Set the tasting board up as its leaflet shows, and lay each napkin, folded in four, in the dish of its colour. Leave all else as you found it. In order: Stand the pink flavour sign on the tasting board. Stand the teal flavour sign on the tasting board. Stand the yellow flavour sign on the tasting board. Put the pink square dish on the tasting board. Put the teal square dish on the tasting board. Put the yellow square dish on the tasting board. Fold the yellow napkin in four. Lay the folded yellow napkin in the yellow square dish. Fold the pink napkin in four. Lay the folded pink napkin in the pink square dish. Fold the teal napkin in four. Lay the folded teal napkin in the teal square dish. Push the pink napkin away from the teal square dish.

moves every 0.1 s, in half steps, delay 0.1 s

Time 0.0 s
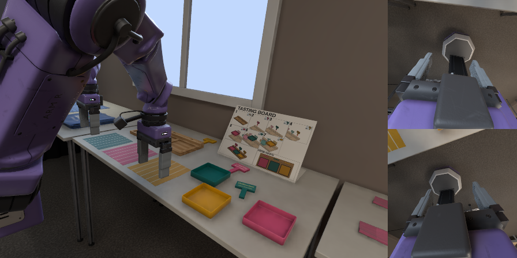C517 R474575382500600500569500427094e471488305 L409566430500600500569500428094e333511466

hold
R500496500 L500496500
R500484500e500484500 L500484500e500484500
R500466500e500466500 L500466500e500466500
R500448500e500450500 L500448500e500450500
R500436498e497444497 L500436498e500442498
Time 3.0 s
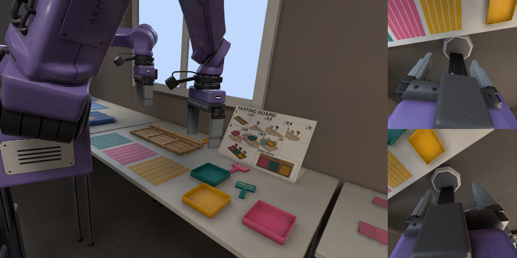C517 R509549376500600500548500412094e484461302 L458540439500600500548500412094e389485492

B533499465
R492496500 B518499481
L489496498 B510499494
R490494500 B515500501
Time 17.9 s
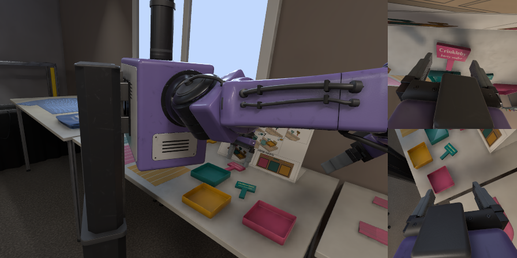C517 R598561380464577554583500555094e555506296 L558614485474594478563500423094e503517513

L498510502
L498512502
L498516502
L498518500
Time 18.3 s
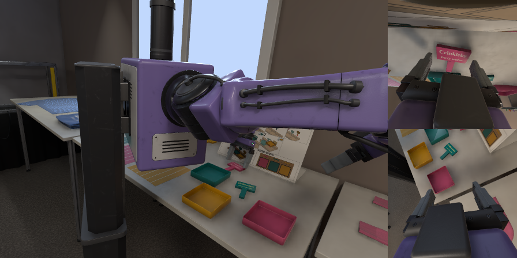C517 R598561380465577554583500555094e555506296 L557615486474594478563500423094e503518513

L500518500
L500516500
L502512500
L500510500
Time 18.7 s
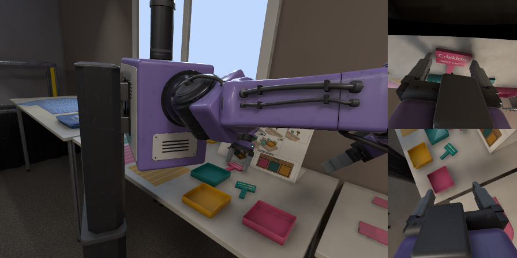C517 R598561380465577554583500555094e555506296 L557618486474594478563500423094e504519512

hold
hold
hold
L500500500500500500460
L500500500500500500460
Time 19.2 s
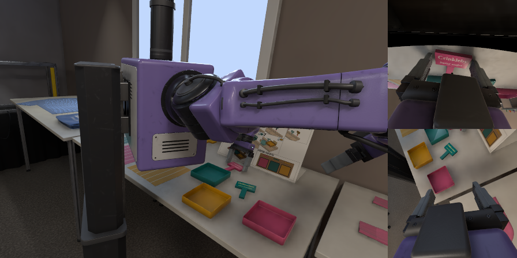C517 R598561380465577554583500555094e555506296 L557619486474594478563500423094e504520512

L500500500500500500460
L500500498500500500490
L500500498500500500490
L500500500500500500490
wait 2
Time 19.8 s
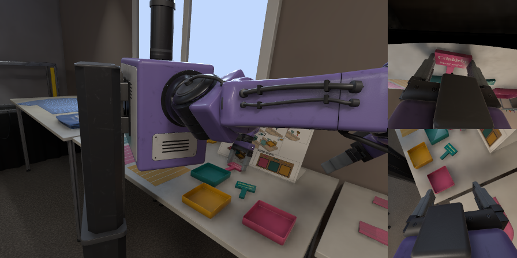C517 R598561380465577554583500555094e555506296 L557619486474594478563500423079e504520512

L500500500
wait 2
L498486500e493498508
L496468501
L494442501
L491422504502500500500
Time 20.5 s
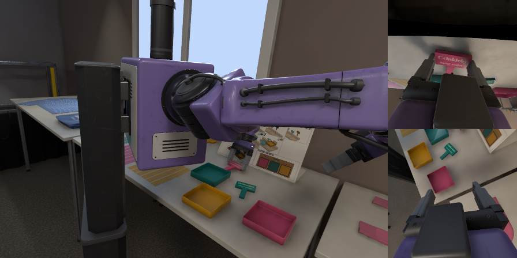C517 R598561380464577554583500555094e555506296 L557617486474594478563500423079e503519513

L477410517505500495500
L458412533510498490500e429436540
L436428555517498484500e400442550
L422446568521498481500e382456552
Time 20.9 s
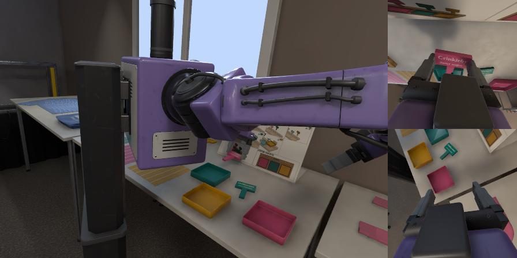C517 R598561380464577554583500555094e555505296 L554603488477595481564500423079e496509517

L420460576522498479500e377468547
L422468578524498479500e371482540
L422468578524496479500e362496533
L418468577526496478500e350518526
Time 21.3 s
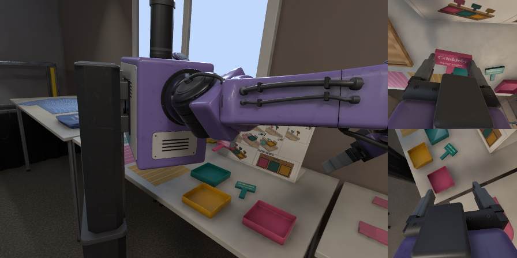C517 R598561380464577554583500555094e555505296 L542595501490599493565501424079e475503526

L418466577526496476500
L416468577526498476500
L418470577524498477500
L418474577524498479500
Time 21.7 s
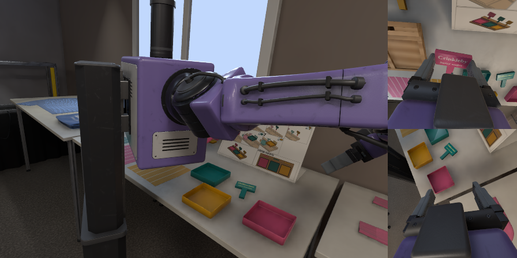C517 R598561380464577554583500555094e555505296 L530590512503600505566502425079e448509530

L419476579526496478500
L417478583526496478500
L416478587526496476500
R500500500 L414478588526496478500
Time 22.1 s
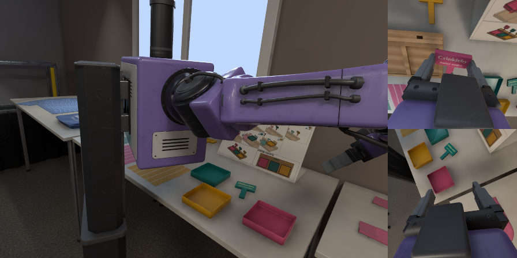C517 R598561380464577554583500555094e555505296 L515584527519596520568502426079e421535521

L414482588526494478500
L414486588524494480500e435566385
L413492590524494480500e437530397
L413496590524496480500e436496409
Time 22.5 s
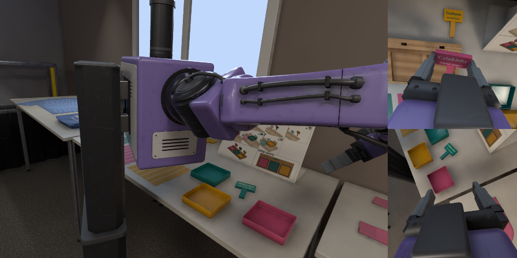C517 R598561380464577554583500555094e555505296 L501581542532589534570502428079e406553501

L413496592524496479500e437470423
L417494591524498479500e444458436
L419492591522496479500e452448447
L421492588522496479500e458442458
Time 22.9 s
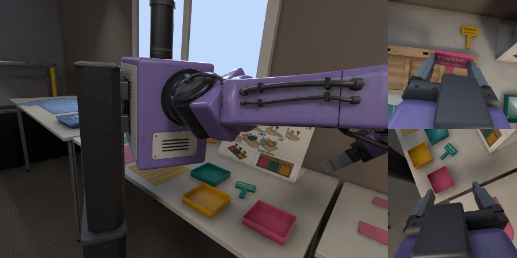C517 R598561380464577554583500555094e555506296 L487580558541579545571503430079e395550487

L417492589522496477500e464436467
L413494590524498477500e468434476
L412492588524498477500e477432487
L412492586524498479500e483434497
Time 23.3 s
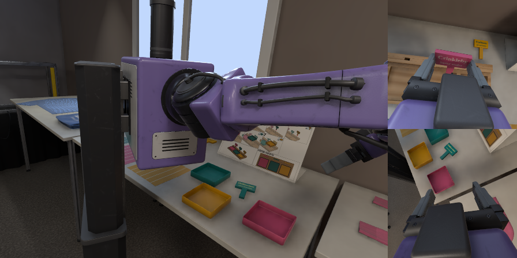C517 R598561380464577554583500555094e555506296 L475579571549568554573502431079e389540481

L416492583522496479500e493456504
L417494583522496479500e502508502
L420496585522494479500e514562499
L421504582522496479500e527596500
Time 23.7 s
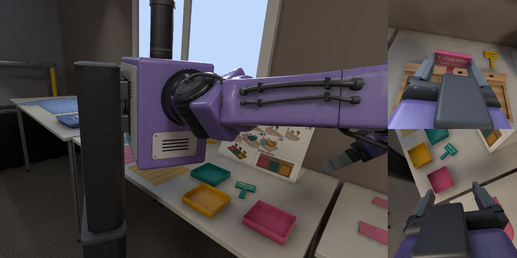C517 R598561380465577554583500555094e555505296 L459577588557552563574501432079e387532482

L430520574521496481500e534596507
L441534560517498484500e535580513
L461542539510498490500e527550513
L479540519e515524511
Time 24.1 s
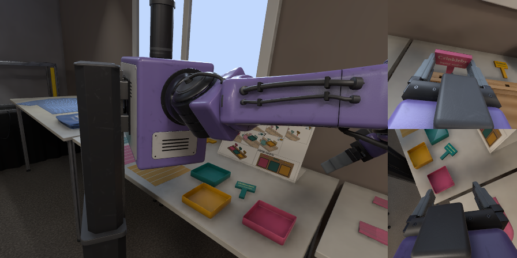C517 R598561380465577554583500555094e555505296 L447580601561537570575500434079e392548482

L495526505e506504507
hold
hold
hold
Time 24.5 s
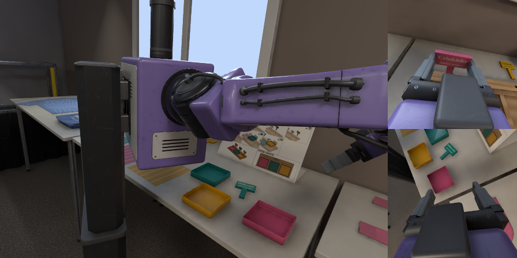C517 R598561380465577554583500555094e555505296 L445585604562534571575500434079e394551484

hold
L500500500
L498504500
L498508500
L498514500e502502502
L500518502e501500504
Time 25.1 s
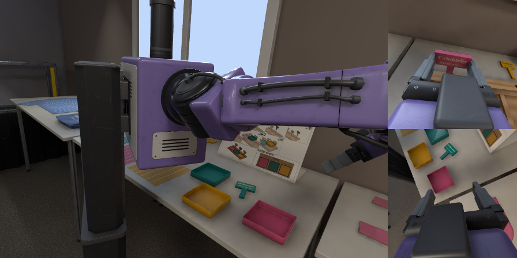C517 R598561380465577554583500555094e555505296 L445586604562534571575500434079e394552484

L500520502e501500506
L500518502
L498516502
L498514500
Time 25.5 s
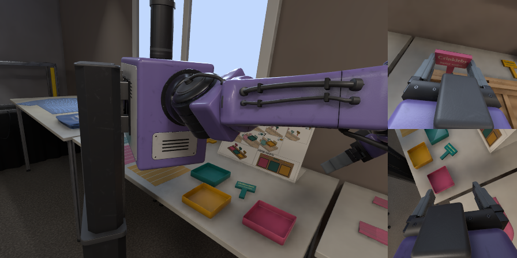C517 R598561380464577553583500555094e555506296 L445589604562534571575500434079e395552485

L498510500
hold
hold
hold
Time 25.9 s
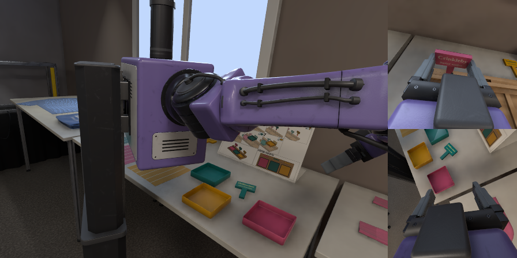C517 R598561380465577554583500555094e555506296 L444591604562534571575500434079e396553485

hold
hold
L500500502
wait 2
L500502502
L500504502
L500506502
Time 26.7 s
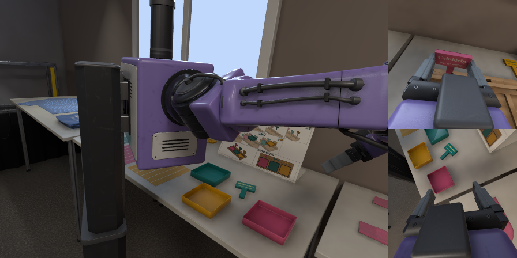C517 R598561380465577554583500555094e555506296 L444591605562534571575500434079e396553485

L500506500
L500506500e500498502
L500508500e499494504
L500508502e499492506
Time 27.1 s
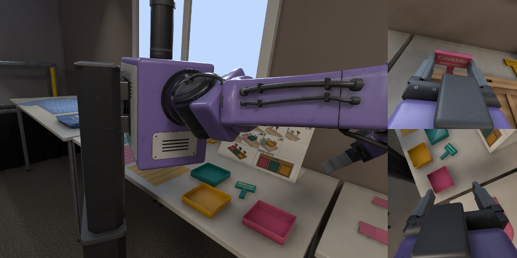C517 R598561380465577554583500555094e555506296 L444592605562534571575499434079e396554485

L500506502
L500504502
hold
hold
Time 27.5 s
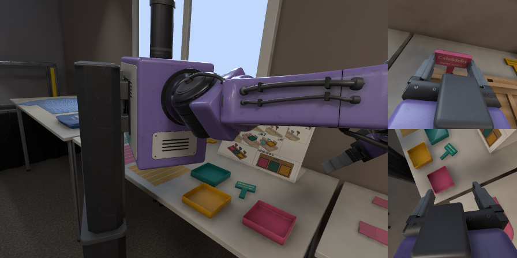C517 R598561380465577554583500555094e555505296 L445593605562534571575499434079e396553486

hold
L500502500
L500504500
L500506500
L500508500
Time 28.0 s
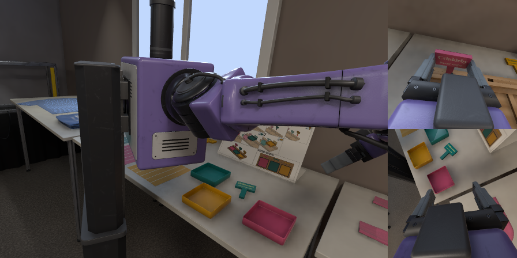C517 R598561380465577554583500555094e555505296 L445594605562534571575500434079e396553486

L500510500
L500512500
L500514500
L500514500
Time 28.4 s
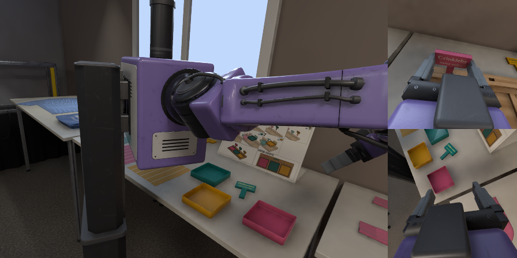C517 R598561380465577554583500555094e555505296 L445595605562534571575500434079e397554486

L500512500
L500510500e500500502
L498510500e499496504
Le499494504
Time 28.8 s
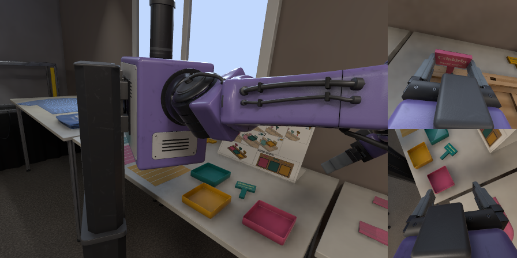C517 R598561380465577554583500555094e555505296 L445597605562534571575500434079e398555486

hold
hold
hold
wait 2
L498510502
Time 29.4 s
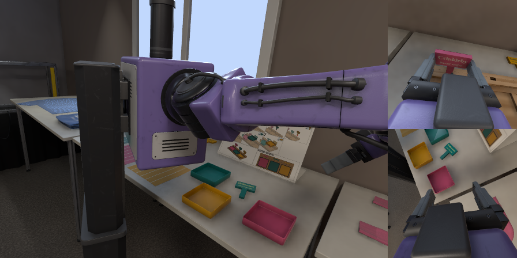C517 R598561380465577554583500555094e555505296 L444597605562533571575500434079e397555486

L498508502
L498506502
L498502502
L498498500
L498494500
L498492500
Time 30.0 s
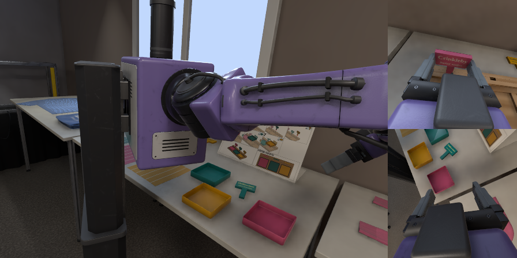C517 R598561380465577554583500555094e555505296 L444597605562534571575499434079e397554487

L498492500
L498494500
hold
hold
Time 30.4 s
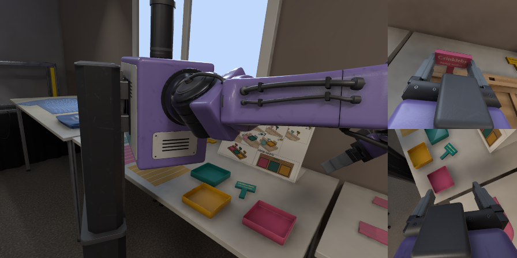C517 R598561380465577554583500555094e555505296 L444596605562534570575499434079e396553487

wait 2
L498498500
L500494500
L500490500
L500484500
L500484500
L500484500
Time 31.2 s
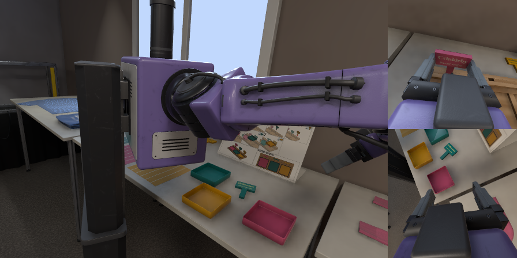C517 R598561380465577554583500555094e555505296 L444595605562534571575499434079e396552486

L500486500
L498490500
L498494500
hold
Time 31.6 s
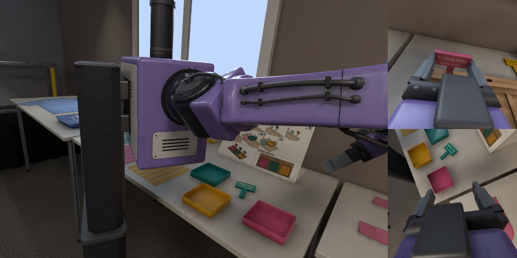C517 R598561380464577554583500555094e555505296 L444592605562534571575499434079e395550486

hold
L500502500
L500506500
L500510500
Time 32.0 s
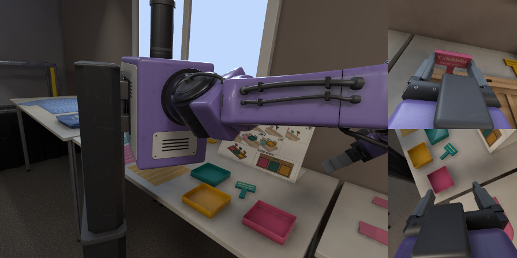C517 R598561380465577554583500555094e555505296 L444592605562534571575499434079e395550486

L500514500
L500516500
L500518500
L500520500
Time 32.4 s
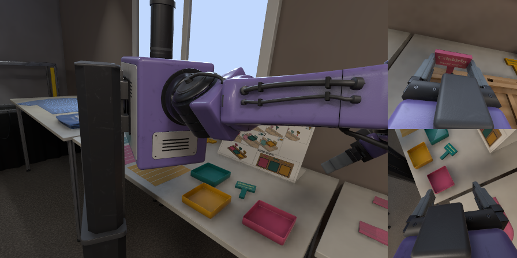C517 R598561380465577554583500555094e555505296 L444594605562534571575499434079e396551486

L500520500
L500520500
L500516500
L500516500
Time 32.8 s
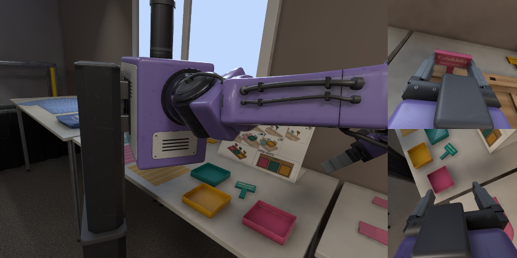C517 R598561380465577554583500555094e555505296 L444597605562534571575499434079e397554487

L500518500
hold
L500518502
hold
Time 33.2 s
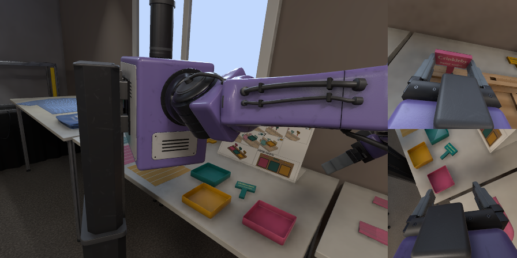C517 R598561379465576554583500555094e556505296 L444597604562533571576500434079e398555486

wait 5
L500516502
L501514504
L503512503
L502508502
L502506502
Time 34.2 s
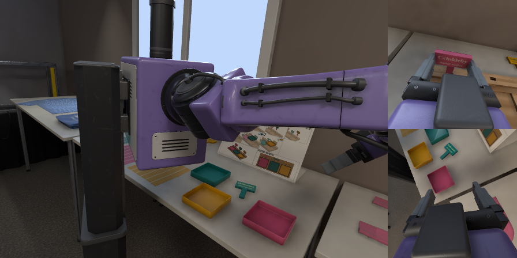C517 R598561379465577554583500555094e555505296 L445597605562533571576500434079e397555486

L502502500
L500500500
hold
L500498500
